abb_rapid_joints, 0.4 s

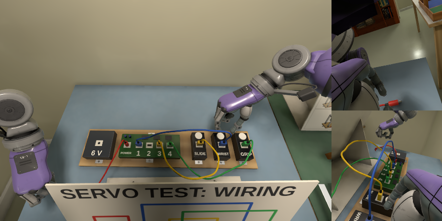R joints 107 65 -111 108 130 -60 -58, 323 -182 925, -41 4 -91, 3 100 3, 14, tips 16 27 124, 15 68 125, 6 44 74, -10 40 66. L joints 38 80 -44 129 -83 99 72, 177 320 900, -10 18 -98, 93 37 -2, 10, tips 18 -29 107, 18 -65 108, 6 -44 74, -10 -40 66. Torso joints 467. Base. Head 0 59. Camera 137 0 1340, 52 0 -86, 0 -100 0
T_ROB_R: MoveAbsJ [106.8,64.6,-110.9,107.9,129.6,-60.0,-58.3], vmax, fine, tool0;
T_ROB_R: g_MoveTo 13.5;
T_ROB_R: Set_thumb [15.7,27.0,123.9];
T_ROB_R: Set_index [15.5,67.6,125.2];
T_ROB_R: Set_middle [6.4,43.5,74.3];
T_ROB_R: Set_ring [-10.2,39.9,65.9];
T_ROB_L: MoveAbsJ [38.0,80.1,-44.3,129.1,-83.4,99.5,71.7], vmax, fine, tool0;
T_ROB_L: g_MoveTo 10.2;
T_ROB_L: Set_thumb [17.7,-29.1,106.7];
T_ROB_L: Set_index [17.7,-65.2,107.7];
T_ROB_L: Set_middle [6.4,-43.6,73.9];
T_ROB_L: Set_ring [-10.0,-40.4,66.0];
Set_torso [467.4];
Set_base [0.0,0.0,0.0];
Set_head [0.0,58.9];

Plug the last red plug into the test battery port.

T_ROB_R: g_MoveTo 13.6;
T_ROB_R: Set_thumb [16.3,26.9,123.9];
T_ROB_R: Set_index [15.3,67.5,125.0];
T_ROB_R: Set_middle [6.3,43.8,73.9];
T_ROB_R: Set_ring [-10.2,40.0,65.7];
T_ROB_L: MoveAbsJ [33.7,72.2,-51.5,133.3,-99.3,102.2,75.9], vmax, fine, tool0;
T_ROB_L: g_MoveTo 10.4;
T_ROB_L: Set_thumb [17.8,-29.0,106.7];
T_ROB_L: Set_index [17.7,-65.6,107.7];
T_ROB_L: Set_middle [6.4,-44.0,73.1];
T_ROB_L: Set_ring [-10.1,-40.6,65.3];
Set_base [-0.1,0.0,0.0];
